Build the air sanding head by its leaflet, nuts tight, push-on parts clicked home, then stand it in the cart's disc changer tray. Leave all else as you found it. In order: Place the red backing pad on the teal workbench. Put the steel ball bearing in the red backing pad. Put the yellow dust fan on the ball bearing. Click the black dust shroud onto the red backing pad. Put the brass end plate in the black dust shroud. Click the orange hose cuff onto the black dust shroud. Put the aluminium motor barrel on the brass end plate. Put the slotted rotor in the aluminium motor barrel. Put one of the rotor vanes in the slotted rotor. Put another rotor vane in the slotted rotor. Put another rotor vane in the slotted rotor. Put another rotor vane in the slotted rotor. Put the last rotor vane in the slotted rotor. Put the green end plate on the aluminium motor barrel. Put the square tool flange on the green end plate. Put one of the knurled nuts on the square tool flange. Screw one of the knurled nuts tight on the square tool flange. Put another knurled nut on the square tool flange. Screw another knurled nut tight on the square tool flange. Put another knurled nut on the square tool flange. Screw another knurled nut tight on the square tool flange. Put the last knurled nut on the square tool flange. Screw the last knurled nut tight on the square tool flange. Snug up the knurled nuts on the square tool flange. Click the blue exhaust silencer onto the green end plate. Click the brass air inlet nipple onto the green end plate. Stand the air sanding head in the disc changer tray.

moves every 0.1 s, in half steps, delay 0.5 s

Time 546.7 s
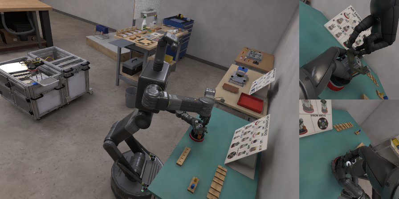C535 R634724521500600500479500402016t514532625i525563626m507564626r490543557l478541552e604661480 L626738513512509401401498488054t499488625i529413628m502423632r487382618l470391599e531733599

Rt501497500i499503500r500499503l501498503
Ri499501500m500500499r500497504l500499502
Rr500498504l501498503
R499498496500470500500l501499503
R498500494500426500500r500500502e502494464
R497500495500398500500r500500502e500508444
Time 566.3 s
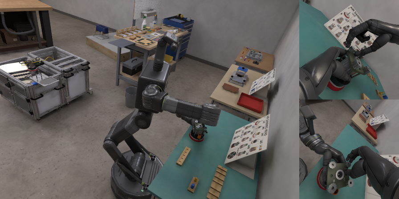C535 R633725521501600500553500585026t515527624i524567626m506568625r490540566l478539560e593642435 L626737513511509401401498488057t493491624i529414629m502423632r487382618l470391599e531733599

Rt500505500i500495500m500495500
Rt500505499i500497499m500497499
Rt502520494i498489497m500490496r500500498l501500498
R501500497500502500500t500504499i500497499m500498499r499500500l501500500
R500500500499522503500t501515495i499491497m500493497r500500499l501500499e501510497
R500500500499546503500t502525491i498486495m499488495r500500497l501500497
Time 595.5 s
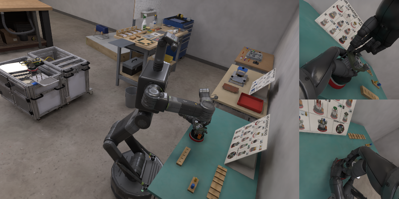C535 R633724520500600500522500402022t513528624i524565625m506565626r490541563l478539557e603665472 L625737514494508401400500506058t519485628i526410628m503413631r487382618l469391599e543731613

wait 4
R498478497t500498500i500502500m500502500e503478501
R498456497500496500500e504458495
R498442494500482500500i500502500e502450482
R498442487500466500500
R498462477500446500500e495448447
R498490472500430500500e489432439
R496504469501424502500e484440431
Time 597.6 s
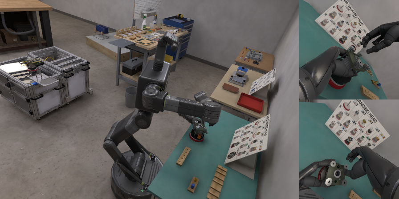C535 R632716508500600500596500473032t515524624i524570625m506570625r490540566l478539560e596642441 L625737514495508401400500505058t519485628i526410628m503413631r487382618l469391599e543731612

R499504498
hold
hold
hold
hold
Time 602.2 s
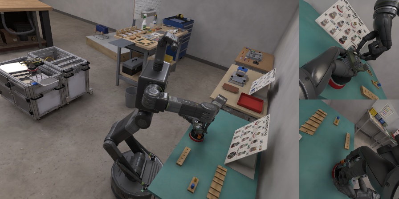C535 R633724506500600499426500432016t512531625i526561627m506563626r490542556l477542551e603662468 L625737514495508400400500505058t519485628i526410628m503413631r487382618l469391599e543731612

R499498498500600500500e494482456
R499498498502564499500
R499498498502522499500
R500498500
Ri497486495m499486494
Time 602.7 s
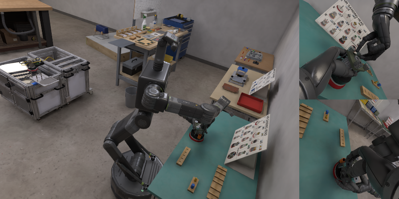C535 R633724506500600500409500458016t513531625i525561626m506563626r490542556l477542551e603663466 L625737514495508400400500505058t519485628i526410628m503413631r487382618l469391599e543731613

R500498500500506500500t507524492
R500498500500530500500
R500498500502550499500
R500498500502540499500
hold
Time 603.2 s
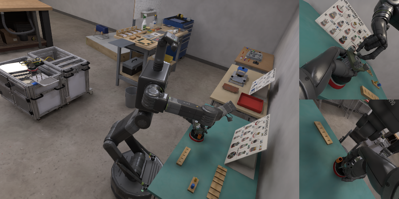C535 R633724505500600499400500505016t510531624i525561626m507563626r490542556l477542551e602661460 L625737514495508400400500505058t519485628i526410628m503413631r487382618l469391599e543731613

Rm499486494
Rt508523492i497487495
Rt508522493
Rt507516495i497492497m499491496r500500502l502499502
Rt506504499i497501499m499499498r500499505l502498505
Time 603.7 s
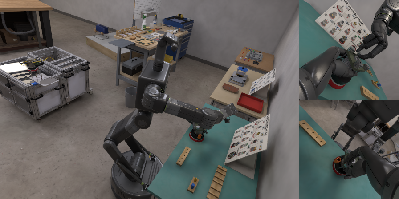C535 R633724505500600499405500530016t509531624i525560626m507563626r490542556l477542551e601662454 L625737514495508400400500505058t519485628i526410628m503413631r487382618l469391599e543731613

Rt506495500i498507499m500505499r500499505l502497507
Rt506494500i498507499m500505499r499499505l502498506
R499498498r500499505
hold
hold
R498498497500494500500
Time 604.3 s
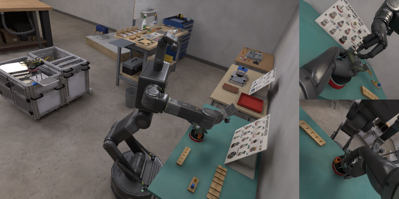C535 R633725505500600500405500530016t509532624i526561626m506564626r490542558l477541553e601662454 L625737514495508400400500505058t519485628i526410628m503413631r487382618l469391599e543731612

R499500498500454500500
R497500499500410500500
R497498502500388500500
R498496501499384498500e507492549
R499498498499384498500
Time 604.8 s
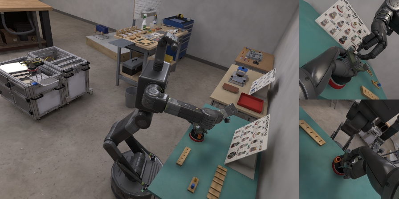C535 R633724506500600500405500530028t515526624i524568625m506568625r490541565l478539560e601662454 L625737514495508400400500505058t519485628i526410628m503413631r487382618l469391599e543731612

R497498499500382500500e503490515
R498498497498384501500e500490493
R499498498500384500500e500488483
R499498498499384498500
R499496498499386498500e495452465
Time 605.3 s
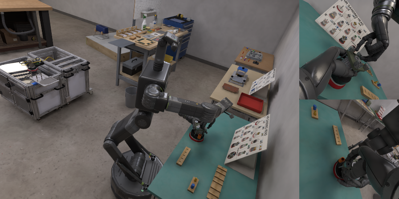C535 R633725506500600500409500457028t515526624i524568625m506568625r491541565l478539560e603660466 L625737514495508400400500505058t519485628i526410628m503413631r487382618l469391599e543731612

R496498498500384500500
R496498498500386500500
R497498499500384500500
R499498498500384500500
R498496497500386500500
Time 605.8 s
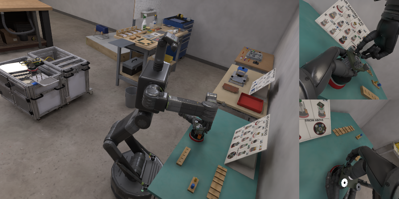C535 R633725506501600501494501400028t515526624i524568625m506568625r491541565l478539560e603656464 L625737514495508400400500505058t519485628i526410628m503413631r487382618l469391599e543731613

R498496497500392500500
R498498497500432500500
hold
hold
hold
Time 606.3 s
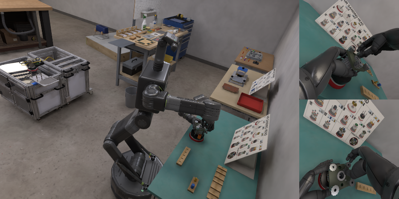C535 R633725506500600500584500446028t515526624i524568625m506568625r491541566l478539560e599644448 L625737514495508400400500505058t519485628i526410628m503413631r487382618l469391599e543731613

R500498500
hold
R500498500
hold
R500498500
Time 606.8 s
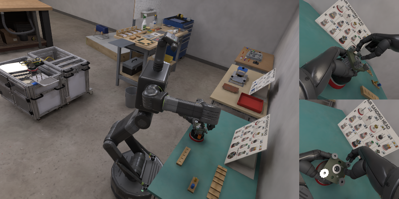C535 R632724506500600500600500496028t515526624i524568625m506568625r491541566l478539559e594641437 L625737514495508400400500505058t519485628i526410628m503413631r487382618l469391599e543731613

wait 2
R497498499t500505500i500496500m500495500
R496500498t500510500i500490500m500489500
Rt500504500i500499500m500498500
Rt502516495i499493498m500493497r499500498l501501498
Rt500504500i500496500m500494499r499500500l501500500
Ri500497500m500495500
Rt500504500i500496500m500494500l501500501
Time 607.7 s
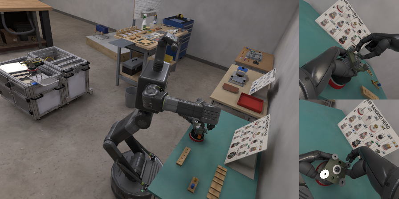C535 R632724506500600500600500495023t515528624i524566625m506566625r491541566l478539559e594641437 L625737514495508400400500505058t519485628i526410628m503413631r487382618l469391599e543731613

Rm500496498
R496500498501504502500t502521493i498490497m499489495r500500499l501501499
R496502498501528502500t500506499i499497500m500496499r500500501l501500500
R499500498500556500500t502518494i498492497m499490496r500500499l501500499
R499502498500570500500t504530489i497486495m499484493r500500497l501500497
R496502498500568500500t503506500i500497500m500495499r500500501l501500500
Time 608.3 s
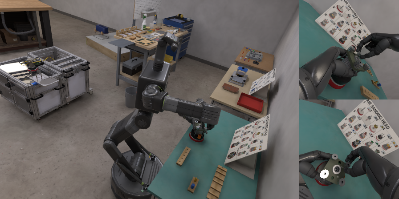C535 R632724506500600500600500495018t515529625i524561626m507563627r490540566l478539560e594641437 L625737514495508400400500505058t519485628i526410628m503413631r487382618l469391599e543731613

R495502496498542501500t505512497i499495498m500493497r500500501
R495502496498516501500t508524492i498490496m499486494r500501499l501500499
Rt506506499i499498499m499494498r500500501l501500501
Rt506515496i498493498m499491496r500500499l501500500
R495500496501506502500t507525492i497488496m499486494r500501498l501501498
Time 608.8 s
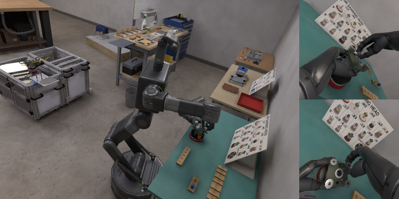C535 R633724506500600501590500457017t509530625i524559625m507564626r490540564l478539558e597644444 L625737514494508401400500506058t519485628i526410628m503413631r487382618l469391599e543731613

R497502495501530502500t508531489i497485495m499483493r500500497l501501497
R497502495500550500500r500500497
R495502496498540501500t508529489i497486495m499484493r500500497l501501498
Rt509527491i496488496m499485494l501501498
Rt509525492i496490496m499486494r499500497l501501498
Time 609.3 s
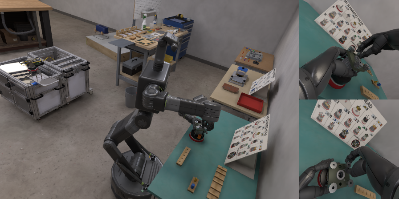C535 R632724506501600500584500446017t510531625i525559625m507565627r490540565l478539559e599645448 L625737514494508401400500506058t519485628i526410628m503413631r487382618l469391599e543731613

Rt509523493m499486495r499500497l500501498
R495502496500506500500t508504500i499499500m499494499r500500506l501498505
R495502496501530502500t508507499i499497499m499495498r500500507
R495500496501552502500t508514497i498494498m499492497r500500504l502499503
R496500498498540501500t509520494i497491497m499489495r500500497l501501497
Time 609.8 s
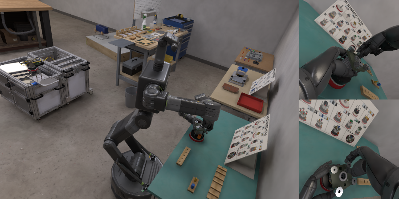C535 R633724506501600500568500427015t507532624i525558626m507565627r491541560l478541555e601648453 L625737514494508401400500506058t519485628i526410628m503413631r487382618l469391599e543731613

R494500499498516501500r500500497l501501497
R493500497r500500497l501501498
Rr499500497l501501498
R495500496501506502500t509520494m500488495
R495500496501530502500t509521494i497490496r500500497l500501498
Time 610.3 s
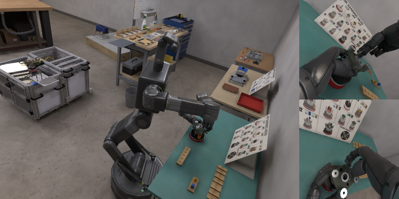C535 R633724506501600500549500413016t507532624i525559626m507566627r490540564l478539558e602650456 L625737514494509401400500506058t519485628i526410628m503413631r487382618l469391599e543731613

R496500498500552500500r500501497l500501498e506506530
R494500499500540500500
Rt511521494m499487496l501501498
Rm499487495r499501499
Ri497490497
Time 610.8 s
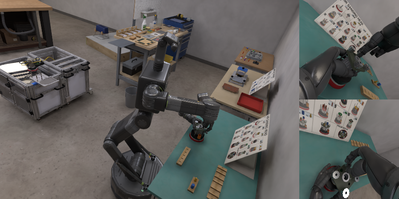C535 R633724506500600500543500410016t507532624i525559626m506566627r490540560l478540554e602650457 L625737514494509401400500506058t519485628i527410628m503413631r487382618l469391599e543731613

R493500497501506502500r499502499e501494504
R494500499501530502500e503494518
R494500499501550502500e504516519
R493500500501540502500t511520494i497491496
Rt512519495i498492497m498488496 L500498500500498500500
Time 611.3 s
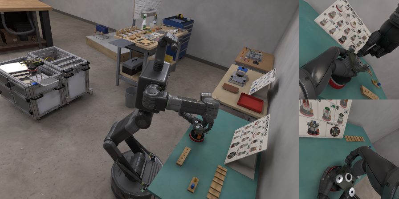C535 R633724506501600500522500402014t506533624i525558626m507567627r490541557l477542552e603651461 L625737514494509401400500506058t519485628i527410628m503413631r487382618l469391599e543731613

Rt512518495
hold
Ri497492497m499488496
Rt510512497i498496498m500491497r500500502l501499501
Rt509501499i498504499m500497498r500499505l501499504
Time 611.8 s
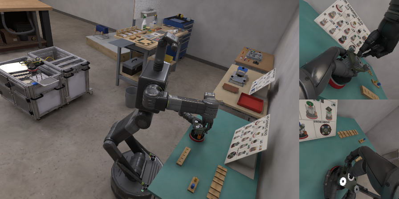C535 R633724506501600500496500400014t504533624i525558626m508567626r490542556l477542551e603653464 L625737514494509401400500506059t519485628i527410628m503414631r487382618l469391599e543731613

Rt509493501i499509500m500501499r500497507l502497506
Rt509493501i498509500m500501499r500498507l502499505
Rr500499506l502499504
hold
hold
hold
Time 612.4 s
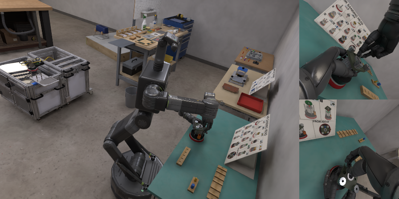C535 R633724506501600500496500400016t506533624i525559625m507567626r490541558l477541553e603653464 L625737514494509401400500506059t519486628i527410628m503414631r487382618l469391599e543731613

Rr500501500
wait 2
R499478498t500498500i500502500m500502500
R497458502500498500500
R486444512500484500500e498456501
R474446523500468500500
R463468538500448500500e499474506
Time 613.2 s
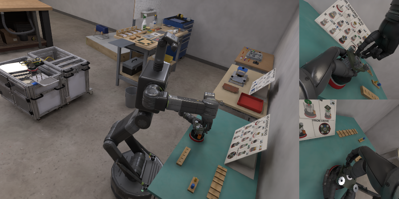C535 R632724506500600500496500400028t515526625i523568625m507568625r491540566l478539559e603653464 L625737514494509401400500506058t519485628i526410628m502413631r487382618l469391599e543731613

R455498548500434500500e502512506
R452516553500428500500e504544502
R457524547500438500500e504554502
R470532530500458500500e502554506
R484538516500478500500e500554500
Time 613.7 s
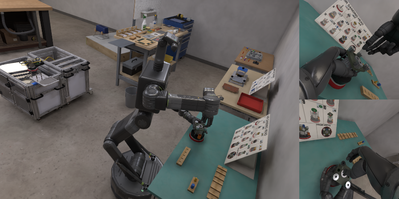C535 R630714509500600500507500400031t515524625i523570625m507570625r491540566l478539559e603645464 L625737514494508401400500506058t518485628i526410628m502413631r487382618l469391599e543731613

R493536505e498548501
R497528499e498538497
R498514497
hold
hold
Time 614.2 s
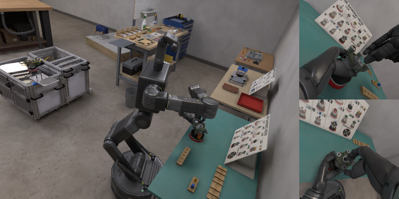C535 R620718521500600500558500419031t515524625i523570625m507570625r491540566l478539559e604654465 L625737514494508401400500506058t518485628i526410628m502413631r487382618l469391599e543731613

hold
hold
hold
hold
R501496497t500507500i500495500m500494500
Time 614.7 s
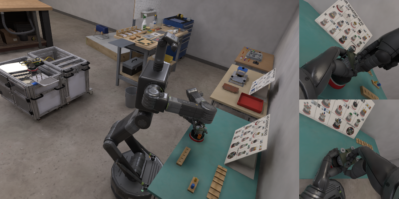C535 R619725521500600500561500421031t515524625i523570625m507570625r491540566l478539559e603662465 L625737514494508400400500506058t518485628i526410628m503413631r487382618l469391599e543731613

R504496495t500512500i500489500m500488500e501484494
Rt500507500i500488500e501486497
R499498496t500506500i500494500
Rt500511497i500497499m499494498
Rt502526491i498490496m499488494r499500498l501500498
Rt500510498i500496499m499495498r499500500l501500500
Rt501521494i499491498m499490496r500500498l501500499
R499498498502504499500t503531489i498486495m499485493r500500497l501500497
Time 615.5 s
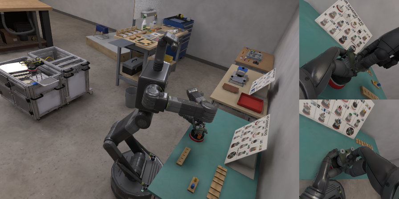C535 R619724521500600500561500420019t515528626i524560626m507562627r491540566l478539559e603660465 L625737514494508400400500506058t518485628i526410628m503413631r487382618l469391599e543731613

R499498498502528499500t503532488e500522510
R499498496500556500500t503530489i497487495r500500497e502518523
R499498496500568500500t503527490i497489496m500487494r500500497l501501498e504496534
R499498496500566500500t505526491l501501498e504482534
R498498497500544500500t507525492i498492497m500487495r500500497l501501498
Rt509524493r500500497l500501498
Rr499501498l500501498
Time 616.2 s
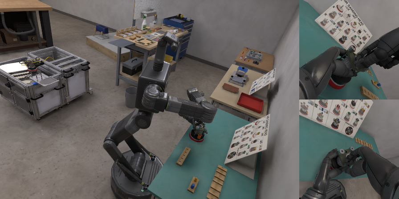C535 R619724521500600501554500416016t514529625i525559626m506562626r490540563l478539556e603662466 L625737514495508400400500506058t518485628i526410628m503413631r487382618l469391599e543731613

Rt509523493m498487495r499501498l500501498
R498498497500506500500t509522494i498494498
R498498497500530500500r500502499e501494512
R498498497500550500500t509521494e501492516
R496498498501540502500m499487495
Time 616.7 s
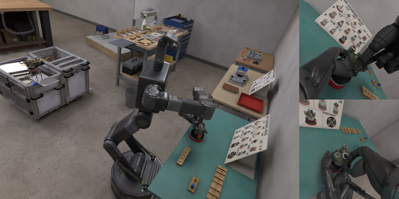C535 R620724521501600500513500401016t507529625i524557625m508563627r491540559l478541553e604661472 L625737514495508400400500505058t518485628i526410628m503413631r487382618l469391599e543731613

Rt510507499i500501500m500495498r499499509l502497508
Rt511513498i499499500m499493497r499499508l502497507 L499498498
Rt511518496i499496499m499490496r499500503l502499503
R496498498500506500500t509523493i498493497m499487494r500500497l501501497
R496500498500530500500l501501498e500498507
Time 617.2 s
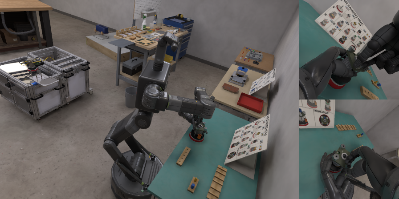C535 R620724521501600500494500400015t505530624i524556625m507564627r491541557l477542552e604660473 L625737514495508400400500505058t518485628i526410628m503413631r487382618l469391599e543731613

R498500497500550500500t509522494r500500497l501501498
R498498497500540500500t510523493r500500497l501501498
R496498498t511525492i498492497m499486494l501501498
Rr500501498l501501498
Rl501501498
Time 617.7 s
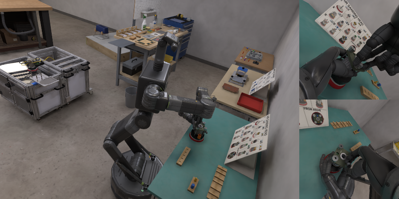C535 R620724521501600500486500401016t508530625i524557625m506564627r490540562l478539556e604660474 L625737514495508400400500505058t518485628i526410628m503413631r487382618l469391599e543731613

hold
R496498498501500502500t511518496i498497499m499490496r499500501l501499500
Rt510505499i499505500m499498498r499499505l501499504
Rt509496500i499511501m499503499r499500507
Rt509495501i500511501m500504499r500500507l501499505
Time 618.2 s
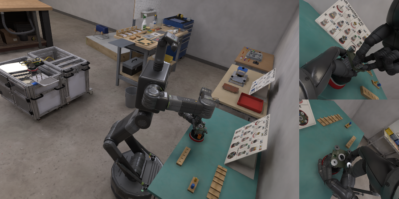C535 R620724520501600500462500408015t505531624i524556625m507564627r491541558l477541553e604661475 L625737514495508400400500505058t518485628i526410628m503413631r487382618l469391599e543731613

Rt506496500l501499504
hold
Rl501500501
hold
hold
R497478499t500498500i500502500m500502500e502476503
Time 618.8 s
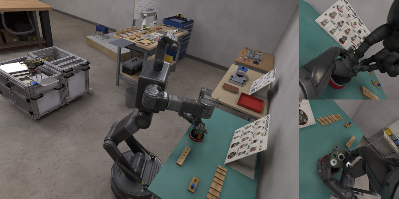C535 R620724520500600500462500408024t513528624i524566626m506567625r490540563l478540557e604661475 L625737514495508400400500505058t518485628i526410628m503413631r487382618l469391599e543731613

R498456497e501454494
R495442475500498500500e500444476
R488446445500496500500e497448446
R482474408500492500500e491444416
R477504382500490500500e478426406
